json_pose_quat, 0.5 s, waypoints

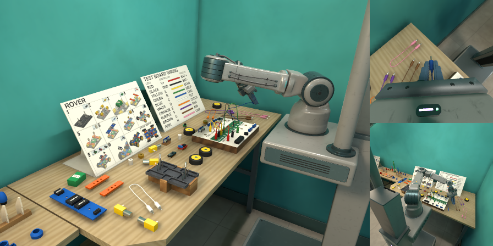R 372 -302 135, -39 -45 -80, -76 64 1, 10. Base. Camera -73 1168 609, 47 -80 -38, -85 -52 2
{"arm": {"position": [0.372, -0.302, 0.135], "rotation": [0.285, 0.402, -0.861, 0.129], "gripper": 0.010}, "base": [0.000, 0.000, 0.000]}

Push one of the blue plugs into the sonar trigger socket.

{"arm": {"position": [0.368, -0.300, 0.204], "rotation": [0.188, 0.650, -0.718, 0.165], "gripper": 0.000}}
